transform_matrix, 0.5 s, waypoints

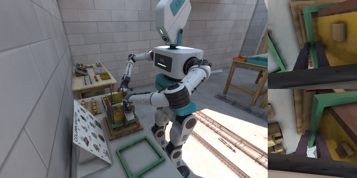R 462 -190 835, 55 41 -73, -3 88 47, 21. L 451 40 831, 2 -38 -93, 3 -93 38, 19. Base. Camera 632 719 1439, -32 -84 -44, -93 37 -3
right matrix: -0.837 -0.028 0.547 0.462 0.239 0.880 0.410 -0.190 -0.493 0.473 -0.730 0.835; gripper: 0.021
left matrix: 0.999 0.034 0.016 0.451 0.037 -0.925 -0.377 0.040 0.002 0.378 -0.926 0.831; gripper: 0.019
base: 0.000 0.000 0.000

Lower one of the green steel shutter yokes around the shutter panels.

right matrix: -0.842 -0.031 0.539 0.460 0.211 0.901 0.380 -0.198 -0.497 0.434 -0.751 0.852; gripper: 0.032
left matrix: 1.000 0.026 0.015 0.451 0.030 -0.943 -0.330 0.048 0.006 0.331 -0.944 0.853; gripper: 0.032
